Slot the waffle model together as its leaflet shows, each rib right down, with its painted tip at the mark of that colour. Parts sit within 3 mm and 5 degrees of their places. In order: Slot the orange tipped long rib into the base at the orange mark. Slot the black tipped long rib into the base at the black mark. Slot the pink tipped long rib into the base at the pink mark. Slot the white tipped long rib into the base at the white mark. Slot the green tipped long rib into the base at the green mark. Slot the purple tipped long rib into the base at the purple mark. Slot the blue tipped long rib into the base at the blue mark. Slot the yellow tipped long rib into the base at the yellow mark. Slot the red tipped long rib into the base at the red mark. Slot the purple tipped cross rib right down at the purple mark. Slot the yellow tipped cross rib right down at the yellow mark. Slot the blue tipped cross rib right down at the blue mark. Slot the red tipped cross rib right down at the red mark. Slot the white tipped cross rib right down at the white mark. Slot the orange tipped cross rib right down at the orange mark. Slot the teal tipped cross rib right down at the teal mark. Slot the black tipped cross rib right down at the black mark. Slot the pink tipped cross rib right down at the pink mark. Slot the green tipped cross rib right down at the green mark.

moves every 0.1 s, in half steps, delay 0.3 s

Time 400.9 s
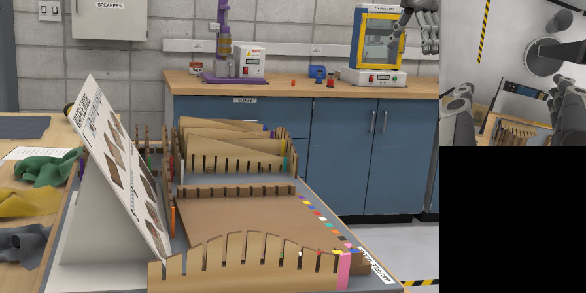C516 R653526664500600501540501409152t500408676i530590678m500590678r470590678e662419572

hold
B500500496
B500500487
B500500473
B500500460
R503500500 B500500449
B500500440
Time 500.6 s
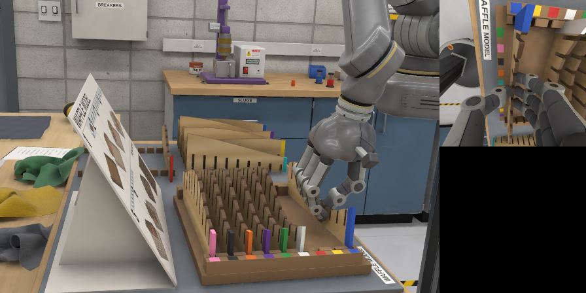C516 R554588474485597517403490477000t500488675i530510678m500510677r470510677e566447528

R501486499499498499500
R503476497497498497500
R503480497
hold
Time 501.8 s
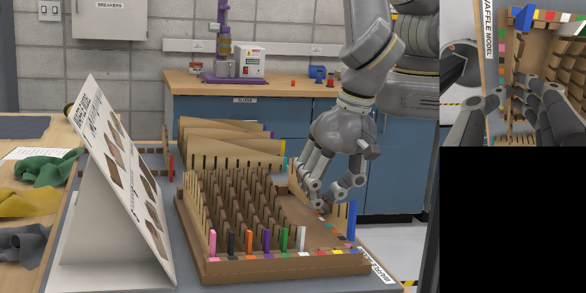C516 R554585474486598516403490476000t500488675i530511678m500510678r470510677e567445530

hold
hold
hold
hold
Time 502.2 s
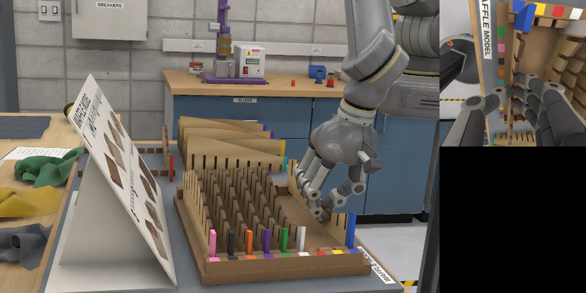C516 R554588474485596522404490475000t500488675i530511678m500510678r470510677e567448526

R500504500499500501500t500524488i500485493m500485493
R500510500
R499512499499500501500
R499510499
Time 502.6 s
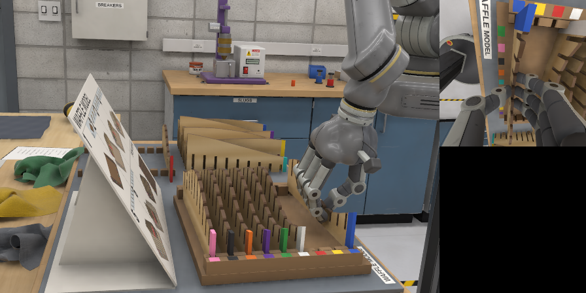C516 R554588474484596521404490475000t500488675i530511678m500510678r470510677e567448526

hold
hold
hold
Rt500513495i500492497m500493497r500492497
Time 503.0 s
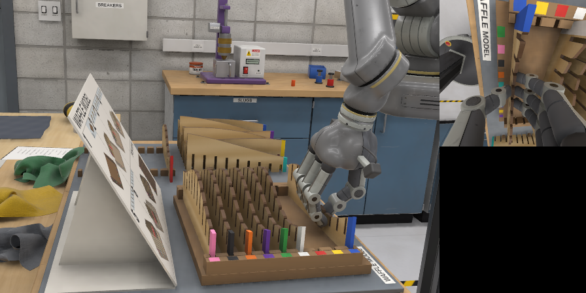C516 R554590473484597521404489475000t500487675i530511678m500511678r470511678e567449525

Rt500499500i500499500m500499500r500499500
Rt500499500i500502500m500501500r500501500
Rt500498500i500503500m500503500r500503500
R500502500t500498499i500503499r500503499
Rm500503500
hold
Ri500501500r500501500
hold
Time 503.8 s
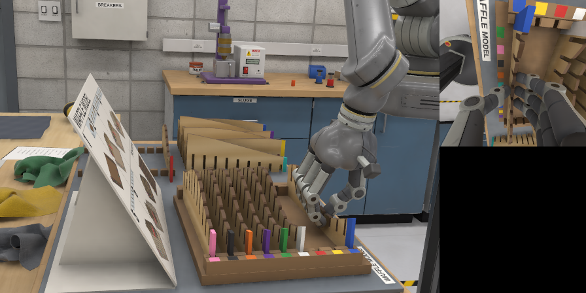C516 R554591473484596521404489475006t500484675i530513678m500513678r470513677e567449524

Ri500501501
Rt500499501i500502501m500501500r500501501
Rr500502501
Ri500501500
Rm500501500
R499486501t500497500i500503500m500503500r500503500
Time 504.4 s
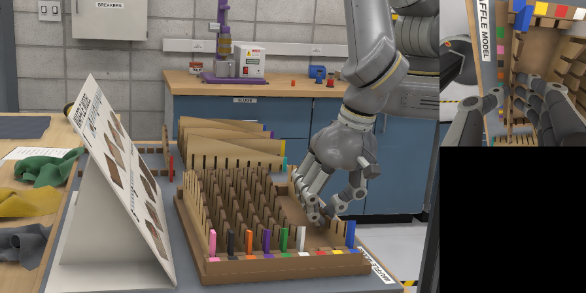C516 R554591473484596521404489475008t500483675i530515678m500515678r470514677e567449524

R499462501
R488440508
R471428521i500501500e512462546
R450430537503500500500e509464554
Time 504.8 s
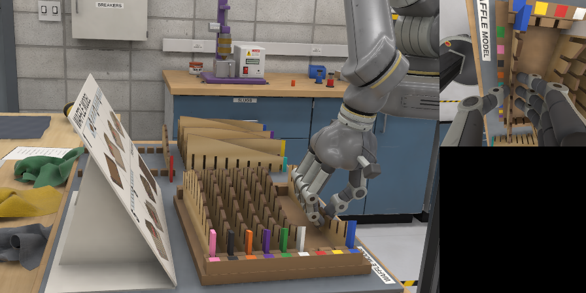C516 R554590473484596521404489475011t500482676i530516678m500516678r470516678e567449525

R435442551503502500500e506470554
R427454556503502500500e501476551
R422466560503502500500
R418476564504502502500
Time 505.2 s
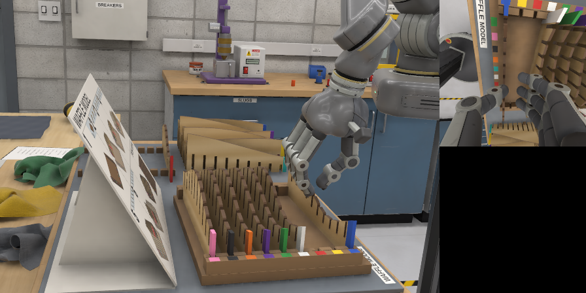C516 R546574479483596521404489475016t500479676i530519678m500518678r470518678e570439538

R415484567
R414490566504502499500
R413498568
R413502568504500502500
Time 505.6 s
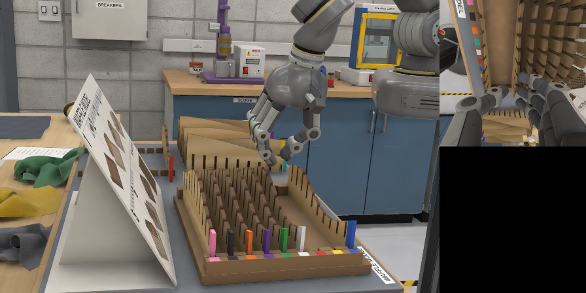C516 R530567491483596523404489476016t500479676i530519678m500518678r470518678e570436545

R416502566
R417500563504502502500e472518528
R415500564
R416502566
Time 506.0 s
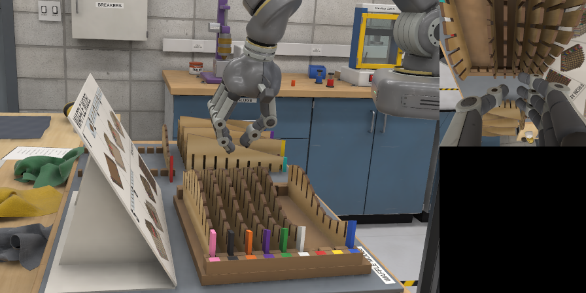C516 R511566506484595525403490477016t500479676i530519678m500518678r470518678e566437552

R418504564501500501500
R419504563504502502500
R416504566
R416506566504502502500
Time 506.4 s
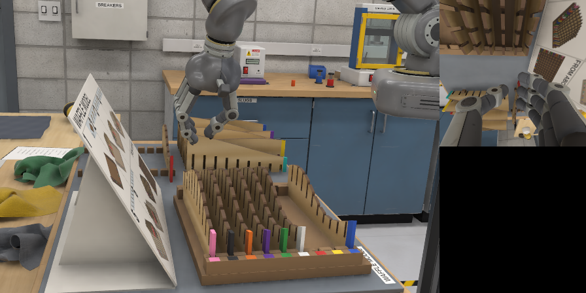C516 R490566522484595527403490477016t500479676i530519678m500518678r470518678e558443559

R416506566
R417506563503500503500e466540523
R415504561503500503500
R415504561
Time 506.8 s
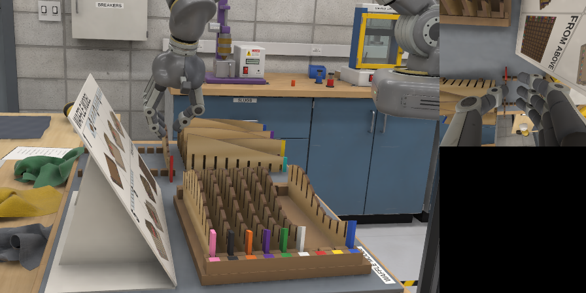C516 R474568535485594530403491479016t500479676i530519678m500518678r470518678e552448562

R415504561504502502500
R415510561
R417518560
R421528562503500503500
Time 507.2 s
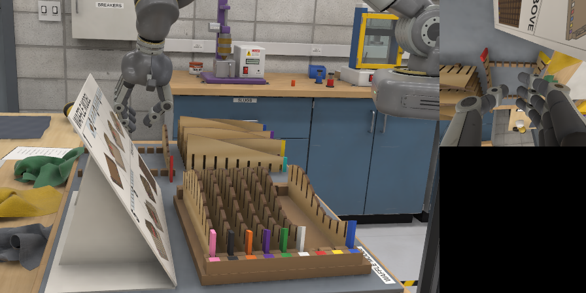C516 R453569550484594532403491479016t500479676i530519678m500518678r470518678e543462566

R424542559
R434548549503500503500
R452544536
R471532521503500503500
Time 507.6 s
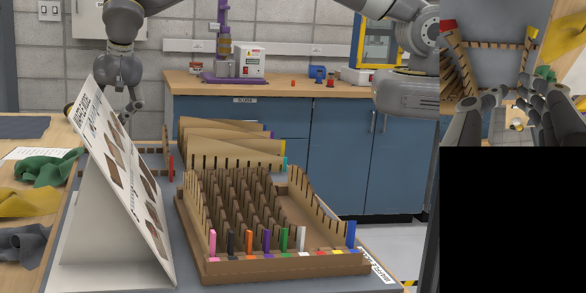C516 R437572562485593534402491480016t500479676i530519678m500518678r470518678e536474567

R487522509
R494512503
R497504500
R500502500500500500500
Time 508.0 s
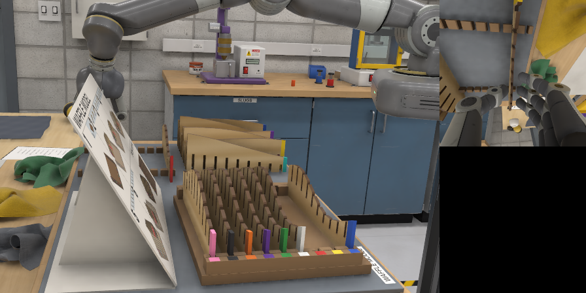C516 R426582571485592535402491480016t500479676i530519678m500518678r470518678e530495565

hold
hold
hold
R503512500500500497500
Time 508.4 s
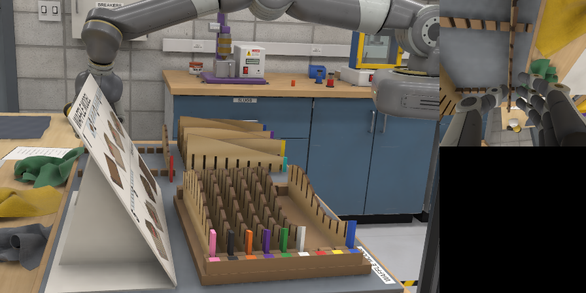C516 R425583571484592535402491480016t500479676i530519678m500518678r470518678e530495565

R504526499
R503534497
R501530499
R500522500
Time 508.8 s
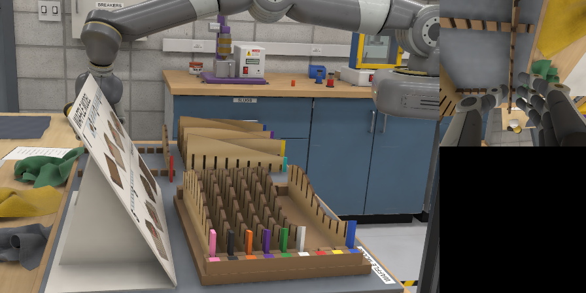C516 R426585571485592535402492480016t500479676i530519678m500518678r470518678e530497565

R500514500
hold
hold
hold
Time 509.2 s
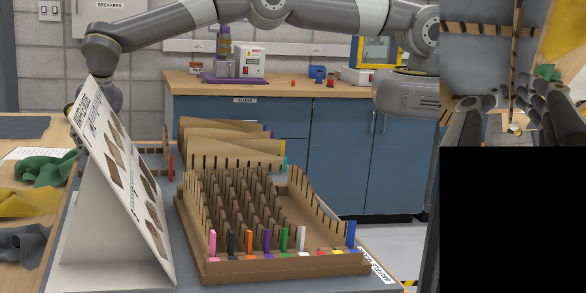C516 R426591571486592535402492480016t500479676i530519678m500518678r470518678e529501564

Rt500505500i500495500m500495500r500495500
hold
R500500500i500495500m500495500r500495500
Rt500505500i500494500m500495500r500495500
Rt500505500i500494500m500495500r500495500
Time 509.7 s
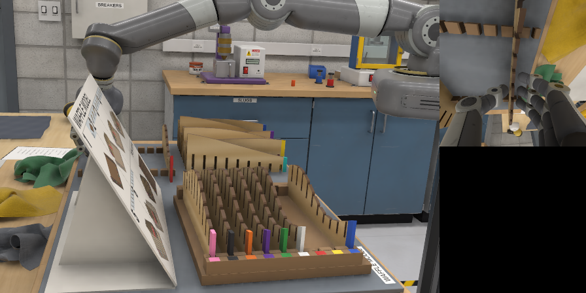C516 R426592571485592535402492480015t500480676i530518678m500518678r470518678e529501564

Ri500494500m500495500r500495500
Rt500501500i500499500m500499500r500499500
Rt500511495i500494497m500495497r500495497
Rt500521489i500489494m500490495r500490495
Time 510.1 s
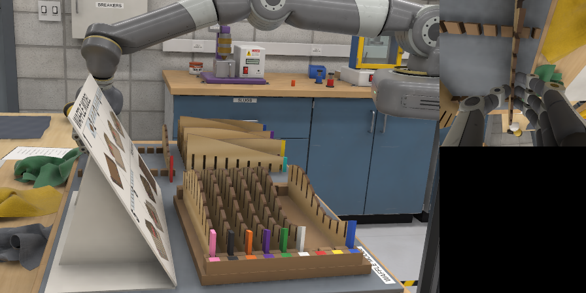C516 R426592571485592535402492480003t500485676i530511679m500512678r470512678e529501564

Rt500529484i500484492m500485493r500485493
R500492500t500527485i500485493
R500482500t500527485
R500470500
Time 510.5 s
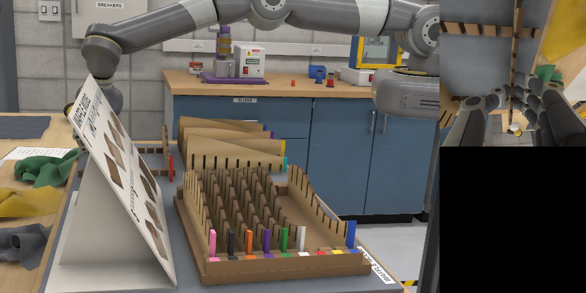C516 R426592571485592535402492480001t500486676i530510678m500510678r470511678e529501564

R499462499
R499462499
R500476500
R501488501
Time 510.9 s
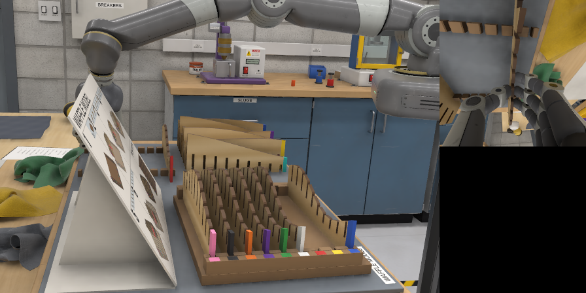C516 R426588571485592535402492480000t500487675i530510678m500510678r470510678e530499564

hold
hold
R500500500
hold
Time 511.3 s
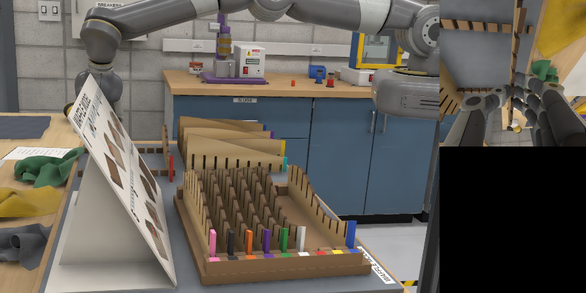C516 R426583571485592535402492480000t500487675i530510678m500510678r470511678e530496564

hold
hold
R512476495e504468510
R524452491e512432516
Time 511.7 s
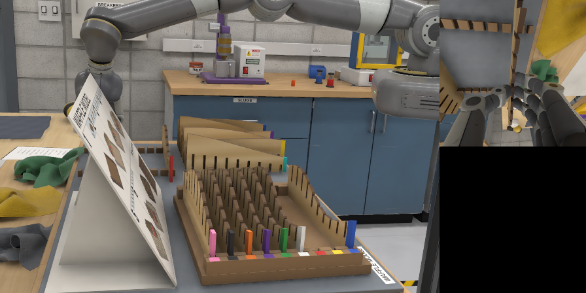C516 R426583571486592535402492480000t500487675i530510678m500510678r470511678e530496564

R536424486e522408515
R542410481
R543404479
R548406481
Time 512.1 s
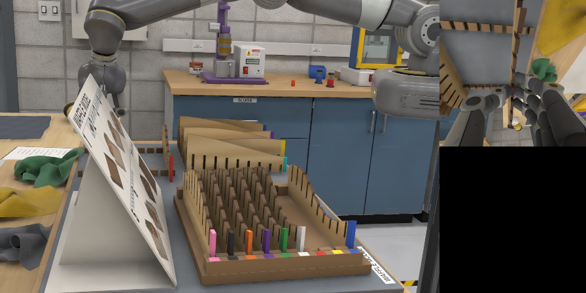C516 R429576570485592536402492480000t500487675i530510678m500510678r470511678e532488566

R552408480
R558416474501500499500
R577452465
R593488456e551432502
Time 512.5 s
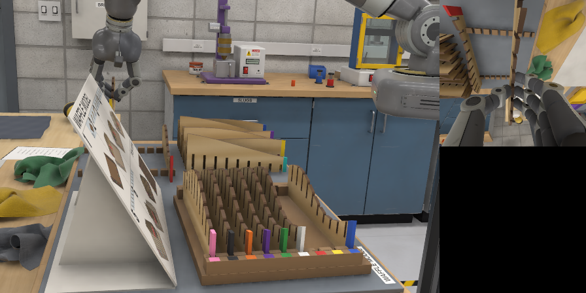C516 R440553564484592535402491480000t500487675i530510678m500510678r470511678e542462568

R597508455
R597512455
R597514449500500497500
R596514448501498499500
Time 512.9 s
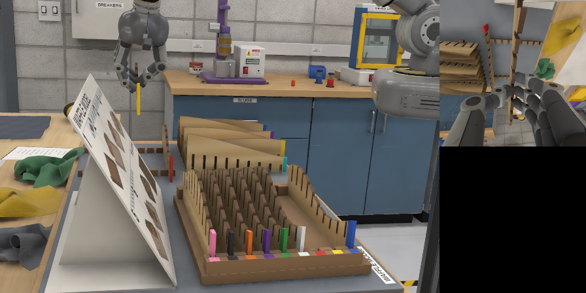C516 R459547556484592536403491479000t500487675i530510678m500510678r470511678e554446568

R591514449
R591512449
R592512446e530476486
R590512442501500499500e526482484
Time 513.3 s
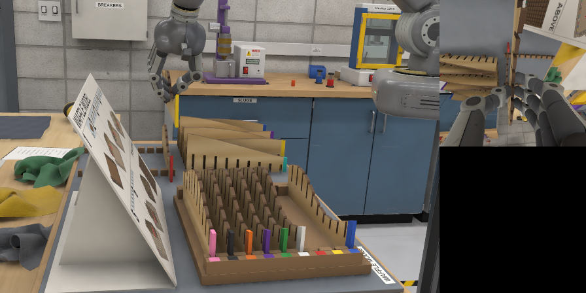C516 R478550546483592537403491478000t500487675i530510678m500510678r470511678e562439566

R588514439
R586514437
R585512433
R584514429501498499500
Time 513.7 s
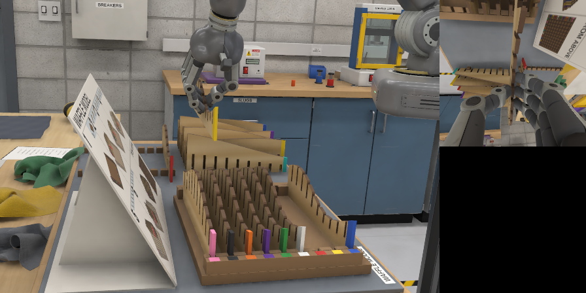C516 R500554532483591537403491478000t500487675i530510678m500510678r470511678e571432560

R580514424
R576514423
R571514421500500500500
R567520417500498500500
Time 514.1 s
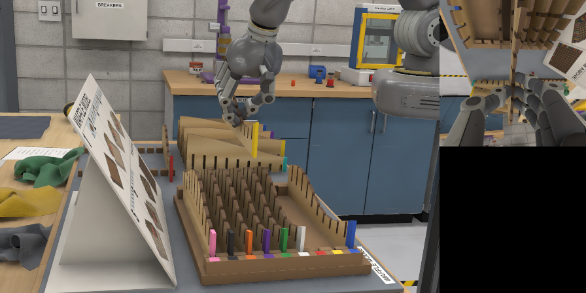C516 R517556519483591538403491477000t500487675i530510678m500510678r470511678e574431555

R560534418
R553546422e473540444
R549552423500498500500
R546552423500498500500
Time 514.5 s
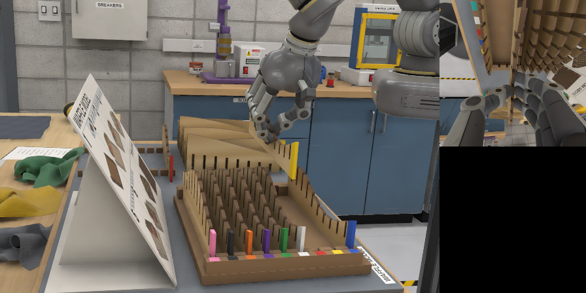C516 R534562498482591538403491476000t500487675i530510678m500510678r470511678e574434542

R538546435
R525540456500500500500
R512528478
R506518492
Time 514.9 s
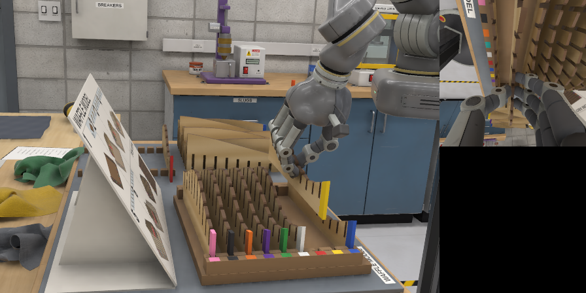C516 R543572484482590539403491475000t500487675i530510678m500510678r470511678e570442531

R503508497
hold
hold
hold
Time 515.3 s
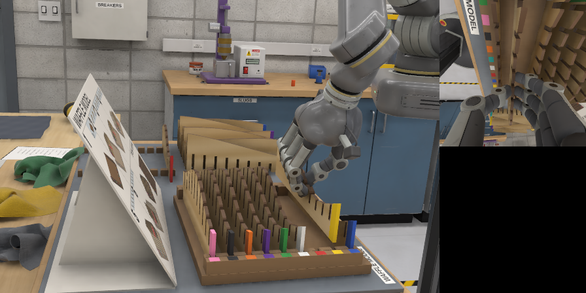C516 R545578479482590539403491475000t500487675i530510678m500510678r470511678e568448524

hold
R500504500499500501500
R499508499498500504500
R499512499t500526486r500484493
R500514497501498501500
R502512496500498500500
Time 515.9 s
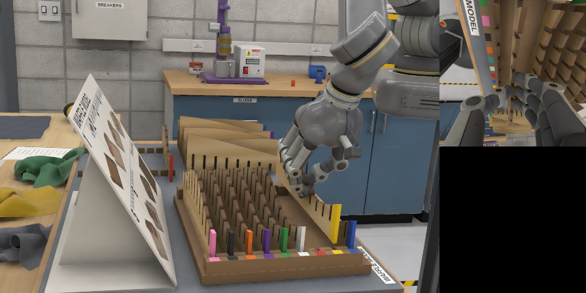C516 R545578479482591538404491475000t500487675i530510678m500510678r470511678e568448524

R503508494497500500500
R501512499493502498500
R501516501489500497500
R500510500
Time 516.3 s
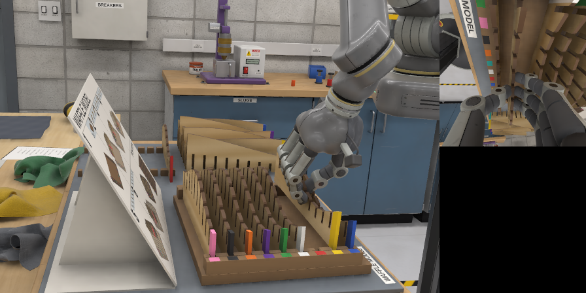C516 R545581478480590538404490475000t500487675i530510678m500510678r470511678e568450523

hold
hold
hold
hold
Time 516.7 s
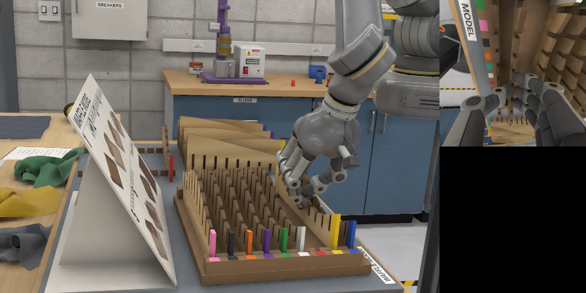C516 R545584479482592534404490475000t500487675i530510678m500510678r470510678e566449525

R501508499
R500514500
R499510499
R499502499499500501500
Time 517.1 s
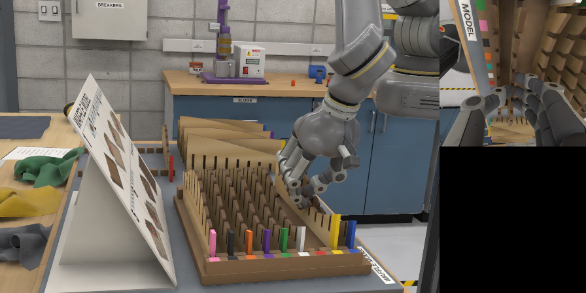C516 R545584479482592534404490475000t500487675i530510678m500510678r470510678e566450525

hold
hold
hold
Rt500514494i500492497m500492497r500492497
